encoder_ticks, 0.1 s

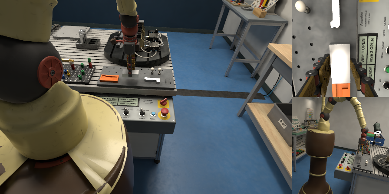R joints 27 25 39 87 0 29 75, 527 -254 986, 1 0 -100, -98 22 -1, 41. Torso joints 410. Base. Camera -250 -154 1505, 72 -18 -67, -21 -98 4
2358,2328,2492,3039,2050,2373,2905,41,410,0,0,2048

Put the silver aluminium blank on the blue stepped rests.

2315,2310,2487,3051,2035,2390,2966,32,410,0,0,2048
